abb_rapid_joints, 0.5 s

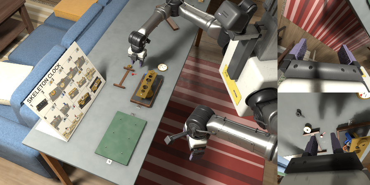R joints 90 60 -98 106 -92 82 -10, 499 -329 881, -1 1 -100, -84 55 1, 40. L joints -16 129 26 126 125 -73 45, 377 311 1086, 0 0 -100, 0 -100 0, 94. Torso joints 407. Base. Camera 629 693 1946, -8 -60 -80, -99 13 0
T_ROB_R: MoveAbsJ [89.9,59.8,-98.3,106.1,-91.8,81.8,-10.4], vmax, fine, tool0;
T_ROB_R: g_MoveTo 40.1;
T_ROB_L: MoveAbsJ [-15.7,129.3,25.8,125.6,124.5,-73.1,44.8], vmax, fine, tool0;
T_ROB_L: g_MoveTo 94.0;
Set_torso [407.1];
Set_base [0.0,0.0,0.0];

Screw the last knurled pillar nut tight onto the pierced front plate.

T_ROB_R: MoveAbsJ [87.3,58.1,-100.8,93.2,-91.8,76.9,-24.2], vmax, fine, tool0;
T_ROB_L: MoveAbsJ [-15.7,129.3,25.8,125.6,124.6,-73.2,44.8], vmax, fine, tool0;
